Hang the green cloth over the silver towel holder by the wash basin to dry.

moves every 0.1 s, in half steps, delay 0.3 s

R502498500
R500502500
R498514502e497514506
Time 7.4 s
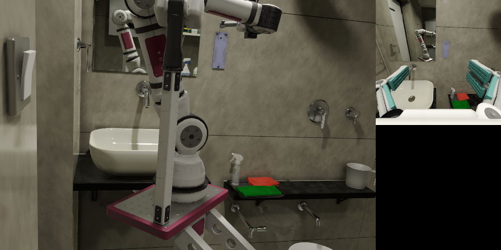C513 R543484581484507598599498516120e468473504

R498530502e494530513
R498542502e495538517
R500550500e497536516
R502544500e500534514
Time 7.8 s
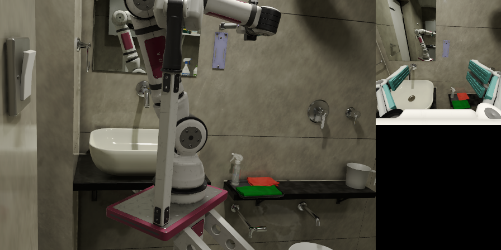C513 R542486582484507598599498516120e468474504

R504538501e500534514
R502536498e500536514
R503536496e500536514
R504540499e500536514
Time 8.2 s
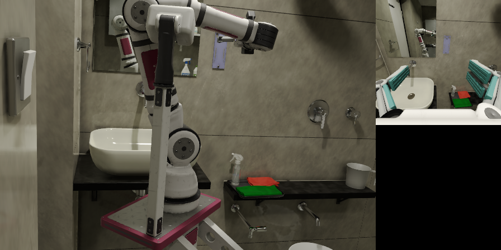C513 R542497582484507598599498516120e467482507

R504536499e502536512
R504526499e500536512
R505512497e500524510
hold
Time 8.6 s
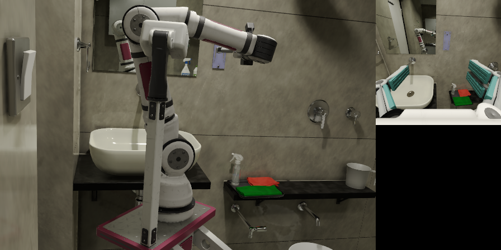C513 R542506582484507598599498516120e467490510

R504496499
hold
hold
hold
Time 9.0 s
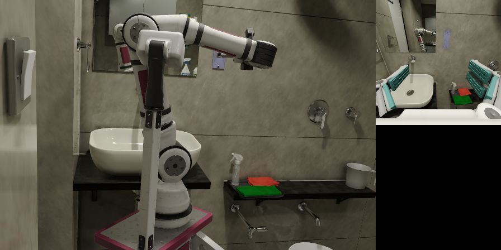C513 R543509581484507598599498516120e467495512

R504498501
R509502506498502502500
R520506513495504503500
R531510523495506503500
R542516531493508505500
R550524540491510507500
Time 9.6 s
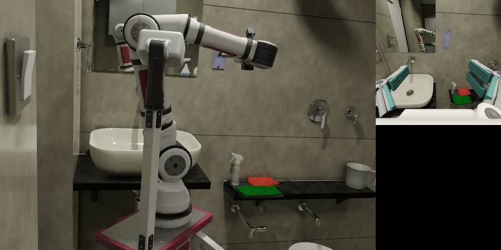C513 R543509582484507599599498516120e467495513

R559530548489512508500
R566534555487516508500
R573542562485518508500
R576550569485518508500
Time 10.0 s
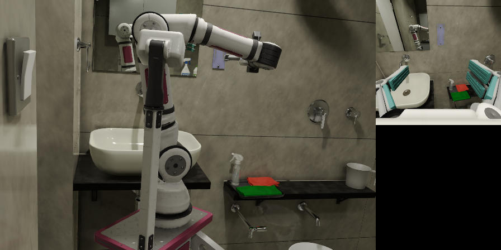C513 R552513589489512599599503510120e474493515

R579558575482520509500
R580564582483522507500
R581572586483524507500
R577578589481524507500
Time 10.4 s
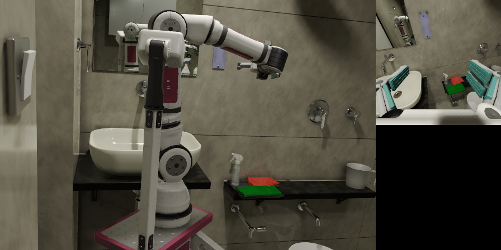C513 R567523603499523597600509498120e486491520

R572584595481526507500
R566588596483528505500
R559594599483528503500
R551598597483528503500e571526562
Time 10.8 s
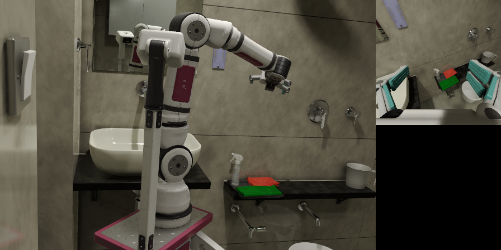C513 R584539622512536592597514482120e502492528

R542600594486528502500e569532562
R534600591486528502500e564536569
R521600586486528502500e557540574
R511602583488530500500e553548575
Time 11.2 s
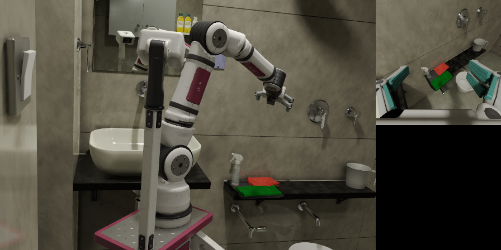C513 R597559643527549583591514462120e517496542

R502600575488528498500e547552574
R494594566488528500500e541556571
R489588559490528498500e537558571
R480592549490528498500e529560570
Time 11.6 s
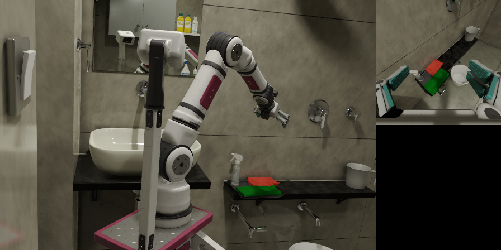C513 R602583663542557570581510443120e530505558

R475586543492526499500e523562569
R468582533492524499500e518562562
R466574525492524497500e513560559
R465570517492522497500e508558554
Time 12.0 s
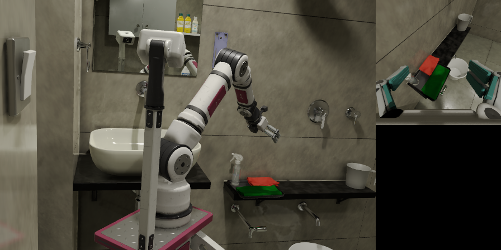C513 R600604676555562555568504427120e538518573

R466562509492520497500e505556547
R467556505492520497500e503554543
R467550501492518497500e500548538
R470542497494514497500e499542532
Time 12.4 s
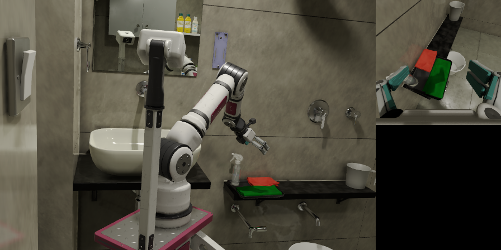C513 R593622682565565540554499416120e541531586

R472536496494512497500e498536526
R479528495494512499500e497530522
R483520495496508499500e497524518
R488512496498506498500e500518510
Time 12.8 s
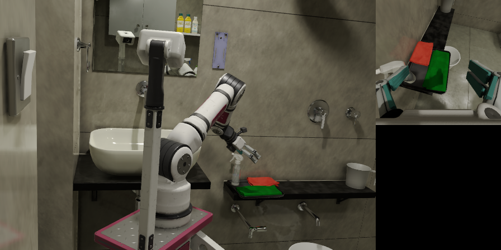C513 R586634683571565528542493410120e542541594

R492506497
hold
hold
hold
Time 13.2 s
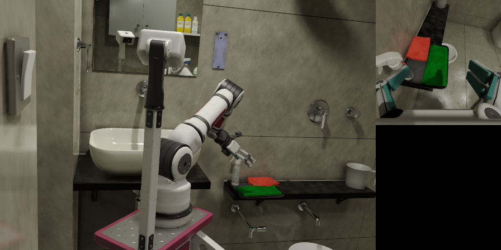C513 R582639682573565521536489407120e541546598

hold
hold
R501494496
R501492496
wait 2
R502512498498500502470
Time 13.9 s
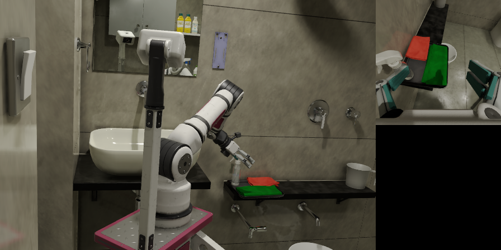C513 R581639682573565521536489407120e541547598

R502532500496500501460
R504554503496502501460
R507566505493502503460
R506572511491500503477
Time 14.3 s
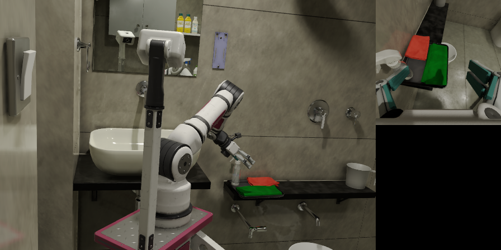C513 R582641682573565520536488407117e541547598

R505570521493500503500
R502568527493500503500
R504566527491500503500
R502556525493500503500
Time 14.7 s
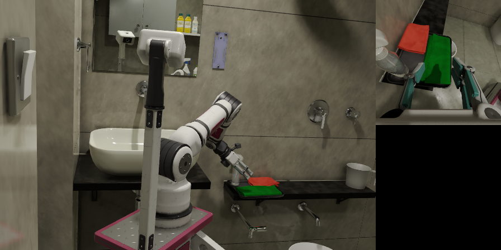C513 R583657684572568516535484408062e541559604

R499544520496500501500
R500532510
R500526502
R502512498
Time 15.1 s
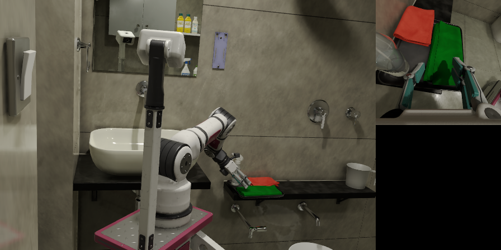C513 R584671690570570511535479409062e539576610

hold
hold
hold
R501500496498500500490
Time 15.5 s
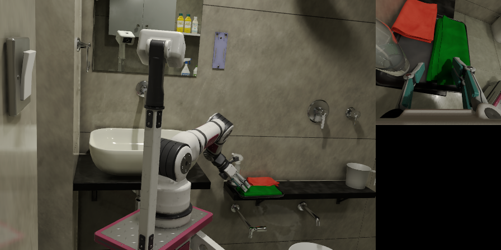C513 R583675691571570510535478409062e537582611

R501498494496500499480
R501498494494500499500
R499500494492500499490
R499500494490500496500
R497502495488500496490
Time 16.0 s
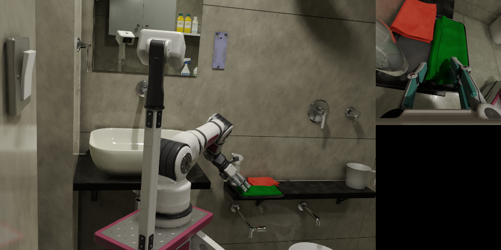C513 R584675691572569509534476409043e536583612

R499502496485500494490
R499500496483500493490
R499500494488500496490
R501498494496500499492
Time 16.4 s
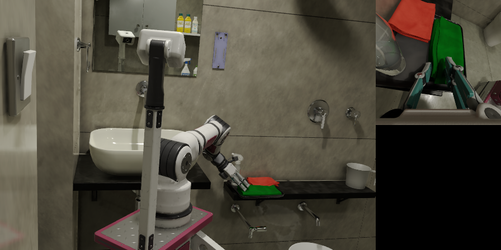C513 R584674690574568503533468411025e534586613

R501498494500500500493
R499498496500500502495
R499498496500500502495
R501496496
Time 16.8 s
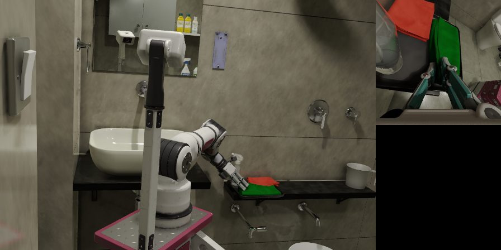C513 R584674690576565497532459415010e531590614

R503482496502500500500
R505462497504498501500
R509434495504496501500
R513416494504494501500e530424476
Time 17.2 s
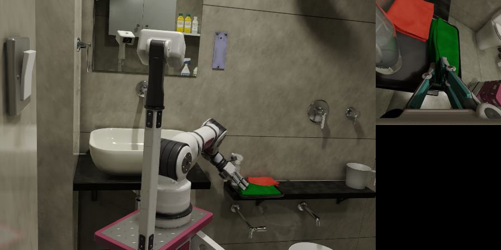C513 R584673689576565497533459415008e531589614

R513406492506494501500
R514404488506494501500
R512400486506490499500
R512396486507488497500
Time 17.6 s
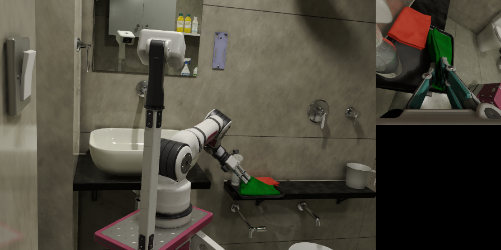C513 R586662689576565502535461415008e536576611

R512390486507488495500
R513388484507486495500
R511388482509484495500e509414443
R513390480509486495500e508420440
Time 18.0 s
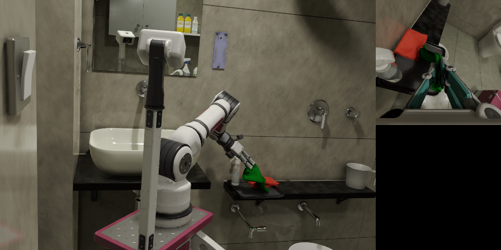C513 R589641686576564511541465416008e540556603

R511408483507488497500e502438452
R508432491505490497500e499458465
R503462494
hold
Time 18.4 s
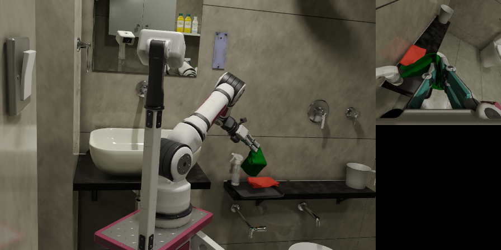C513 R591617683577560522548468419008e541537591

hold
hold
hold
hold
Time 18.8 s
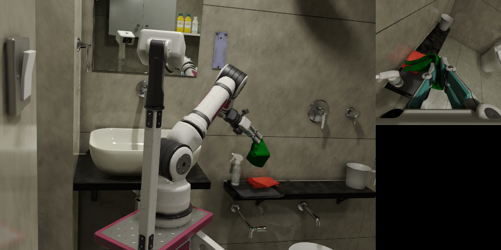C513 R592608682577558527551469420008e541531587

hold
hold
hold
hold
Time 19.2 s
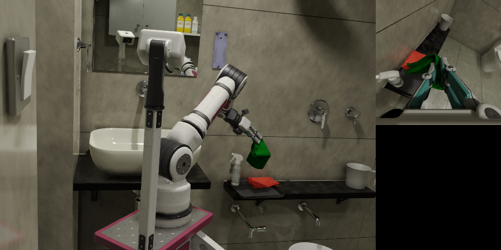C513 R592609682577558527551469420008e541532587

hold
hold
hold
hold
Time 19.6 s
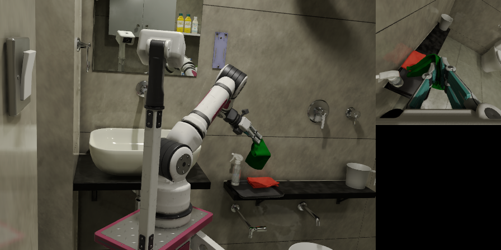C513 R592609682577558527551469420008e541532587

hold
hold
hold
hold
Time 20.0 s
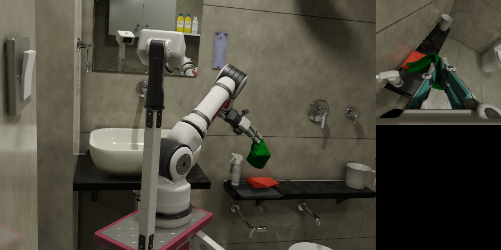C513 R592609682577558527551469420008e541532587

hold
hold
hold
hold
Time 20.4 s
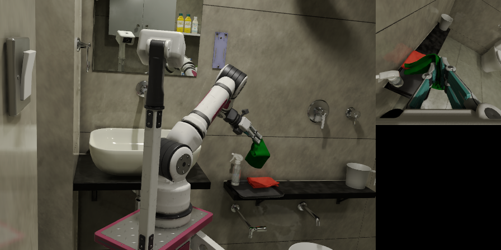C513 R592609682577558527551469420008e541532587

hold
hold
hold
hold
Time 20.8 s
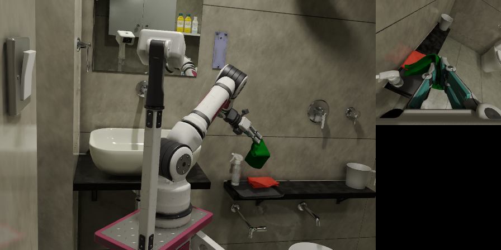C513 R592609682577558527551469420008e541532587

hold
hold
hold
hold
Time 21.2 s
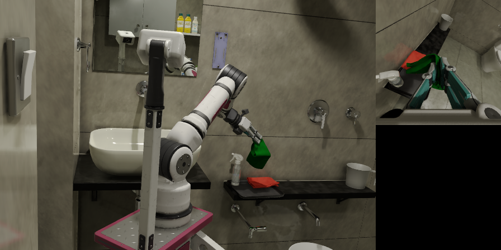C513 R592609682577558527551469420008e541532587

hold
hold
hold
hold
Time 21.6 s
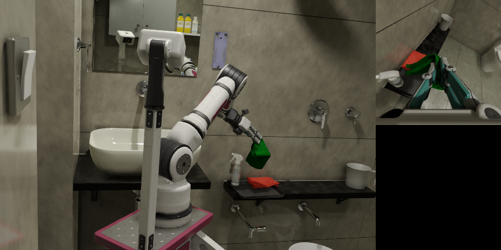C513 R592609682577558527551469420008e541532587

hold
hold
hold
hold
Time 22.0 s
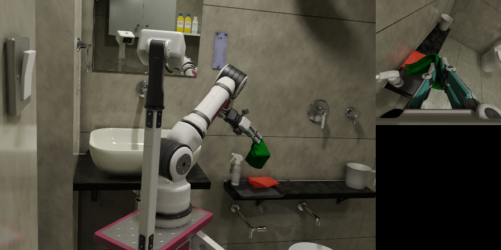C513 R592609682577558527551469420008e541532587

hold
hold
hold
hold
